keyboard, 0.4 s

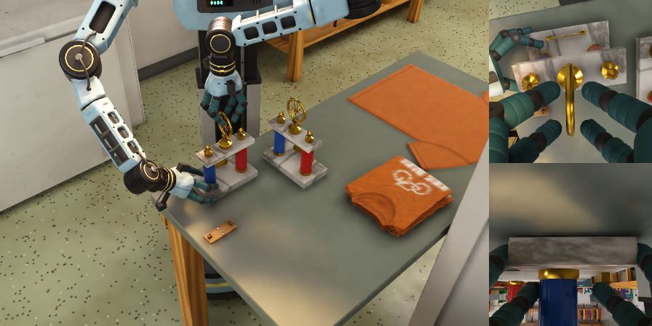R -111 954 963, 60 62 51, -64 0 77, 90, tips 18 -51 131, 19 55 131, -19 27 131, -19 -34 132. L -50 748 1000, 0 100 0, 87 0 50, 16, tips 19 16 130, 19 -16 130, -19 -15 130, -19 17 130. Base. Camera 985, 0 67 74, 100 0 0

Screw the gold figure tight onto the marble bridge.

R> x14 thumb 0 -11 0 index 0 17 1 middle 0 17 1 ring 0 -18 1 L> z41 thumb 0 10 1 index 0 -9 0 middle 0 -9 1 ring 0 9 1
